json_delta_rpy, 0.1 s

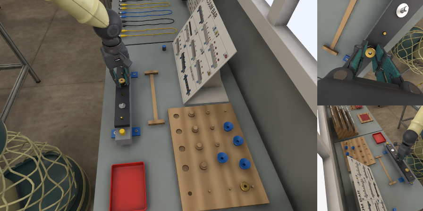R 652 -136 104, 1 0 -100, -99 13 -1, 24. Camera 485 -692 668, 31 52 -80, 84 -54 -3

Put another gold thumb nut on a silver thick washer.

{"arm": {"position": {"x": 0.0, "y": -0.1, "z": 0.0}, "rotation": {"roll": 0.0, "pitch": 0.0, "yaw": 1.0}, "grip": 0.00}}
